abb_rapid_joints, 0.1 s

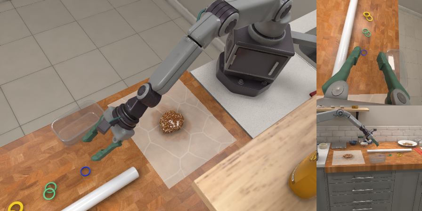R joints 39 71 60 -58 12 -117, 507 -463 131, 41 -56 -72, -76 -64 7, 44. Camera 820 -315 823, -58 0 -82, -16 98 12
MoveAbsJ [39.2,70.6,60.2,-58.3,11.9,-117.3], vmax, fine, tool0;
g_MoveTo 44.2;

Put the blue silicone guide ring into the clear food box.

MoveAbsJ [39.9,82.6,45.6,-54.0,9.4,-121.2], vmax, fine, tool0;
